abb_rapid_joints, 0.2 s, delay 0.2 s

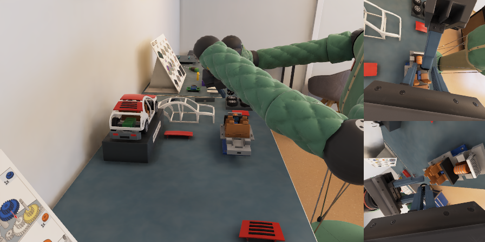R joints 74 18 -72 113 -88 54 -82, 582 274 1036, -18 80 -57, -25 -60 -76, 7. L joints 65 71 -56 121 124 -85 -35, 581 296 1029, -25 -60 -76, -95 1 31, 36. Torso joints 603. Camera 418 1312 1336, 29 -88 -38, -95 -32 1
T_ROB_R: MoveAbsJ [73.9,17.9,-72.0,112.5,-88.0,53.5,-82.2], vmax, fine, tool0;
T_ROB_R: g_MoveTo 6.8;
T_ROB_L: MoveAbsJ [65.0,71.3,-55.9,120.6,124.4,-84.8,-35.4], vmax, fine, tool0;
T_ROB_L: g_MoveTo 36.3;
Set_torso [602.7];

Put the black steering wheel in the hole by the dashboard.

T_ROB_R: g_MoveTo 5.0;
T_ROB_L: MoveAbsJ [65.0,71.4,-55.9,120.6,124.5,-84.8,-35.5], vmax, fine, tool0;
T_ROB_L: g_MoveTo 22.3;
